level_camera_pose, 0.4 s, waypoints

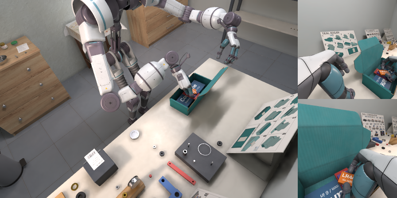R 185 865 746, 45 89 -3, 2 -4 -100, 19, tips 25 30 134, 25 84 136, 9 55 79. L 399 757 919, -45 82 -34, -39 16 91, 54, tips 21 -22 153, 30 -96 155, 6 -96 154. Base. Camera 907, -8 77 63, 99 10 0
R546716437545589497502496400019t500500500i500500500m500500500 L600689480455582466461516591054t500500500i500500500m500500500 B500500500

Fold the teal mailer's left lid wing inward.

R546716437545589497502496400004t500504498i501493498 L605691473443571458443503582046t500498500i500504500m500504500
